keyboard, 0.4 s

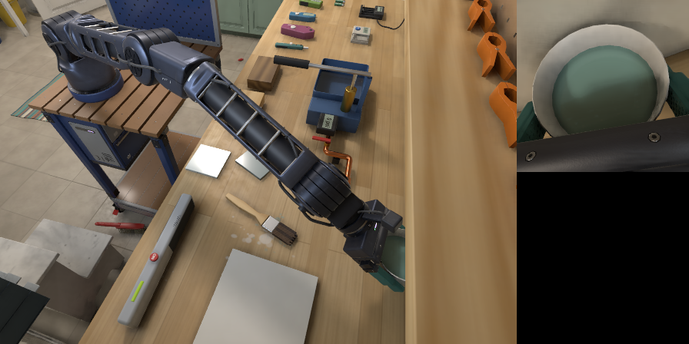R 272 545 197, 74 56 -38, -46 0 -89, 97. Camera 637, -1 79 61, 100 1 0

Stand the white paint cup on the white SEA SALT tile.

> a47 w34 q4 x13
